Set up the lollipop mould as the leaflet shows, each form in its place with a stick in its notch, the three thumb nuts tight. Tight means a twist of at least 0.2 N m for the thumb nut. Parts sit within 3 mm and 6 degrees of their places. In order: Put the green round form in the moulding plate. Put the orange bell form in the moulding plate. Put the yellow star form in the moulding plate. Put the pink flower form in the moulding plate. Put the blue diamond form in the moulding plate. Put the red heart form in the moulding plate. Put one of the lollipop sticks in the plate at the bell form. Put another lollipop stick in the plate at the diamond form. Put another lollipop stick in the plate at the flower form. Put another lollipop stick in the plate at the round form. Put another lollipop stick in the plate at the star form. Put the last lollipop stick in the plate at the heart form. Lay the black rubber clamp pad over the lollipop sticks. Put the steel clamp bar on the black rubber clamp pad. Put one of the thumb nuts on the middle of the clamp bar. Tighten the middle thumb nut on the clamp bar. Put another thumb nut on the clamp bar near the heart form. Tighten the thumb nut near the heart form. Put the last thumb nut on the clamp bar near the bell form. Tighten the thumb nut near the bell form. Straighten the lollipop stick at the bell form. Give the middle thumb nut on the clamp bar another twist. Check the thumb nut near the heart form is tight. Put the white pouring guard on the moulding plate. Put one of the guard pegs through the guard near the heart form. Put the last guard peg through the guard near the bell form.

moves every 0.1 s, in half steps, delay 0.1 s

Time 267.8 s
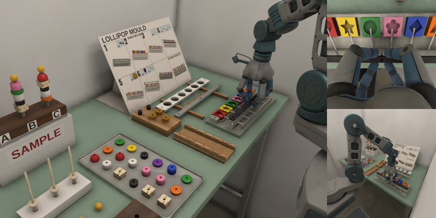C531 R590631487500600498599500510026t500479658i521500657m500523657r476500657e610520436

R500504500i488500495m497485493
R500504500m497485493
R499504499m497485493
R499504501m497485493
R499504501m497485493
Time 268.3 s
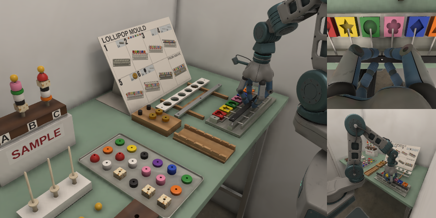C531 R590632487500600498599500510025t500479658i521500657m500523657r476500657e609520437

Rm497485493
Rm497485493
R500500500m497485493r516500492
Rm497485493
Rm497485493
R500504500m497485493
R500506500m497485493
R500508500m497485493
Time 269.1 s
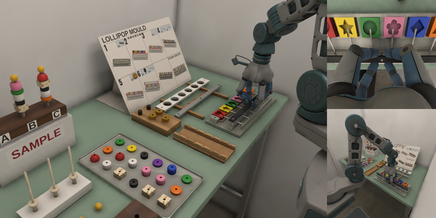C531 R590633487500600498599500510025t500479658i522500657m500523657r477500657e609521437

R500508500m497485493
R500510500m497485493
R500508500m497485493
R500506500m497485493
R500504500m497485493
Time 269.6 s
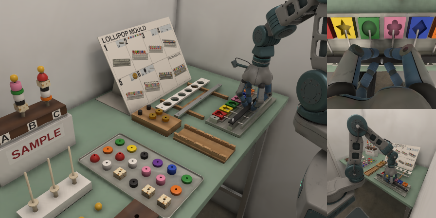C531 R590635487500600498599500510025t500479658i522500657m500523657r477500657e608521439

Rm497485493
R500502500m497485493
Rm497486493
Rm497486493
Rm497486493
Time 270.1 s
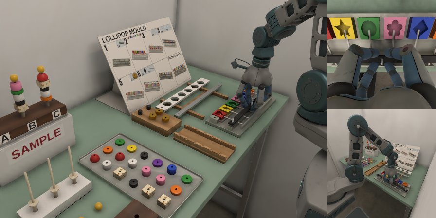C531 R590636487500600498599500510025t500479658i522500657m500523657r477500657e608521439

Rt500507497i491500496m498489496r512500495
Rt500503499i497500499m499496499r504500499
Rt500499500i501500500m500501500r499500500
Rt500497500i503500500m500503500r497500500
Rt500496500i504500500m500504500r496500500
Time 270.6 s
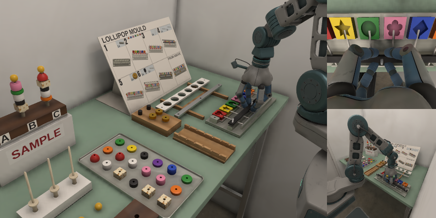C531 R590636487500600498599500510027t500478658i523500657m500524657r476500657e608521439

hold
Ri503500500m500503500
Rt500498500m500503500r496500500
Rt500498500
Ri502500500m500503500r496500500
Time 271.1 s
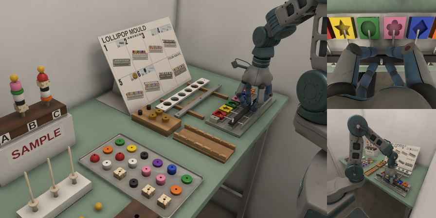C531 R590636487500600498599500510033t500475657i526500657m500527656r474500656e608521439

Rt500498500i502500500r496500501
Rr496500501
Rt500497501m500503501
Rr496500502
Ri503500501m500504502r495500502
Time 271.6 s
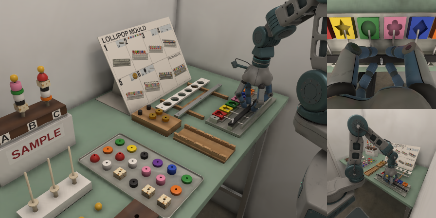C531 R590636487500600498599500510035t500474657i527500657m500528656r473500656e608521439

R501500499
Rt500496500i504500501m500504501
Rt500494500i505500501r496500501
R501500499
Rt500494501i505500501m500504501r497500501
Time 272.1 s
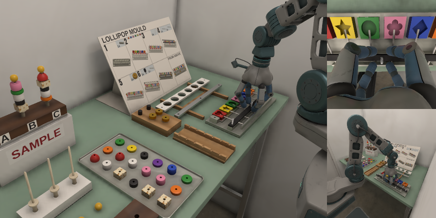C531 R590635487500600498599500510040t500471657i529500657m500530657r470500657e609521438

R503502500t500496501i505500501m500504501r497500501
hold
Ri505500501m500504501r497500501
Rt500498500i506500500m500505501r497500500
Ri506500501
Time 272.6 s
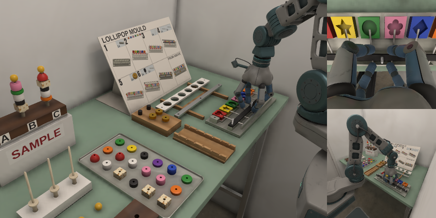C531 R591635487500600498599501511046t500467658i531500657m500532657r468500658e609521438

R501502501t500499500m500504501
Rt500501500r500500501
Rr501500500
Rt500502500i502500501
Rm500502501
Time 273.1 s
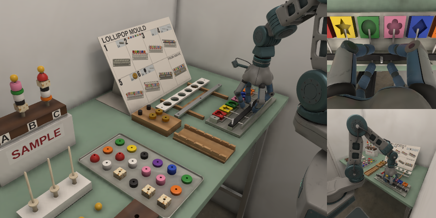C531 R591635487500600498599500510048t500467657i534500657m500534657r466500658e609521438

Ri501500501r501500500
R500500500
R500490500i500500501
R499478501m500501501
R494466503i498500500m500498500
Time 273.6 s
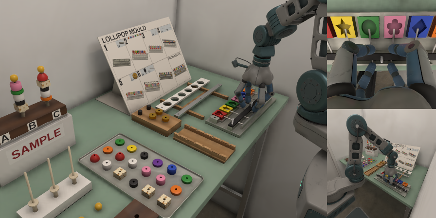C531 R591634487500600498599500510049t500468658i535500658m500535658r467500658e609520437

R483464508i498500499m500498499
R461478517500498500500m500498499
R442492523
R432502524
R431502525501498499500
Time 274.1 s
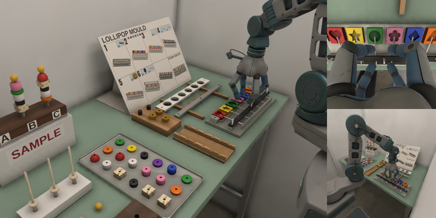C531 R583628490500600498599500511047t500468658i533500657m500533658r467500658e606521437

R431502525
R432504527
R437504525501498501500
R439502523
R444502519
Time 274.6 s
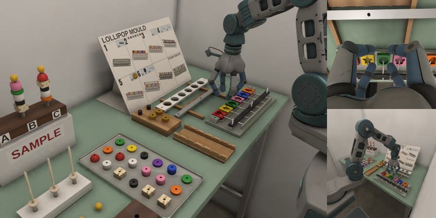C531 R565629497501600499599499513047t500468658i533500657m500533658r467500658e595525445

R447506519
R454510518
R458514516503498500500
R462518515
R468520513501500501500
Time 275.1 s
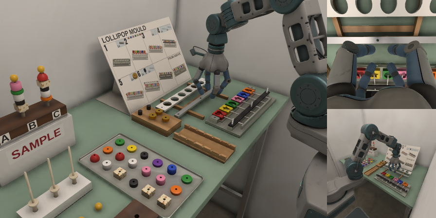C531 R550631502501600500599499514047t500468658i533500657m500533658r467500658e585532451

R475520512
R481518509
R487520504
R493520501
R499518501
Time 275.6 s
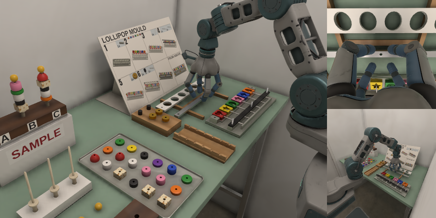C531 R545637504500600500599500513047t500468658i533500657m500533658r467500658e581536454

R500516500
R500514500
R500508500
hold
hold
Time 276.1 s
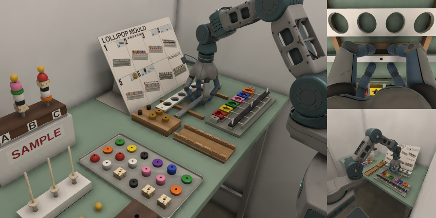C531 R545640504500600500599500513047t500468658i533500657m500533658r467500658e580537455

Rt500502500i498500500m500498500r503500500
Rt500505500i495500500m500495500r505500500
Rt500505500r505500500
Rt500505500i495500500m500495500r505500500
Rt500505500i495500500m500495500r505500500
Rt500505500i495500500m500495500r505500500
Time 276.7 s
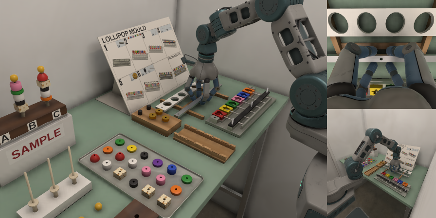C531 R545640505500600500599500513034t500474658i527500657m500527658r474500658e580537455

Rt500501500i495500500m500495500r505500500
Ri500500499m500495500r501500500
Rt500503499i497500499m500497499r504500499
Rt500509496i489500495m500490495r511500495
Rt500514494i481500491m500483491r519500491
Rt500515493i478500489m500480489r521500489
R500496500i480500491m500482491
R500490500t500509496i486500494m500488494r514500493
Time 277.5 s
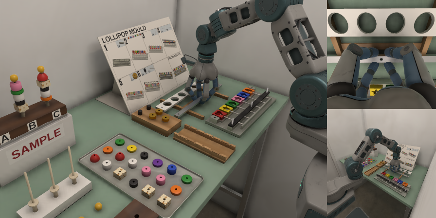C531 R545640504500600500599500513025t500478657i523500657m500522657r478500657e580537455

R500484500t500510496m500487494
R500480500t500511495i484500492m500485493r517500492
R503474500t500510496i486499493m500487494r515499493
R504472499t500511495i483499492m500485493r517499492
R512474495t500513494i481499491m500483491r519499490
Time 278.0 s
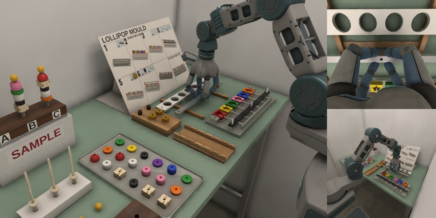C531 R545636505500600500599500513026t500477657i523500657m500522657r478500657e582535453

R520478492t500514494i480499490m500481490r520499489
R529478490i480499490r520499489
R536480486i480499490r520499490
R542480484t500513494i480499490r520499490
R546480482499502499500e536476483
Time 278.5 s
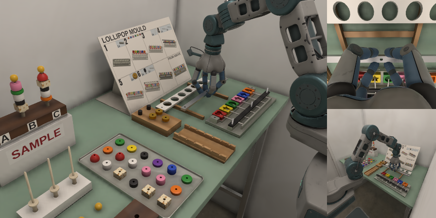C531 R552631502500600500599500513025t500478657i523500657m500522657r478500657e588530449

R549480482
R552480480
R551484478
R552488480500502500500
R553494481
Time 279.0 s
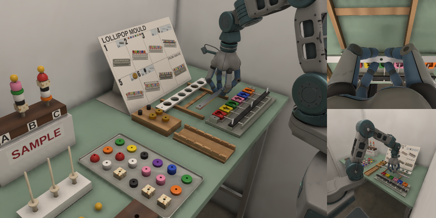C531 R564626497500600500599500513025t500478657i522500657m500522657r478500657e596525444

R552498480
R548498481
R545498484
R542498484499502499500
R539498483i480499490r520499490
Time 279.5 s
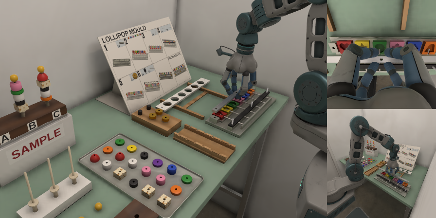C531 R578626492500600500599500512025t500478657i522500657m500522657r478500657e605521437

R536498486i480499490r520499490
R533498489i480499490r520499490
R530498489i480499490r520499490
R529496490i480499490r520499490
R524498491i480499490r520499490
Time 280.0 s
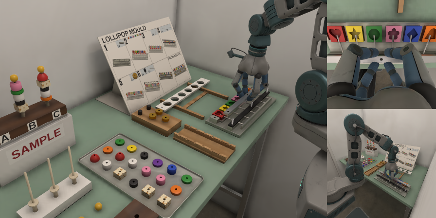C531 R587626489500600500599500511025t500478657i522500657m500522657r478500657e609520433

R517500492i480498490r520498490
R512504495i480498490r520498490
R506508497i480498490r520498490
R503508500i480498490r520498490
R500506500i480498490r520498490
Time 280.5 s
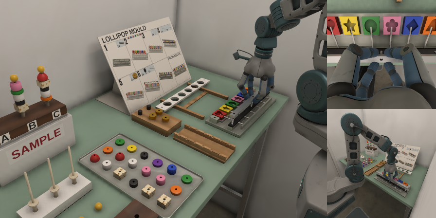C531 R591628487500600500599500511025t500478657i522500657m500522657r478500657e610520433

Ri480498490r520498490
R500500497i480498490r520498490
Ri480498490r520498490
R500498500i480498490r520498490
Ri480498490r520498490
Ri480498490r520498490
R500500500i480498490m501482491r520498490
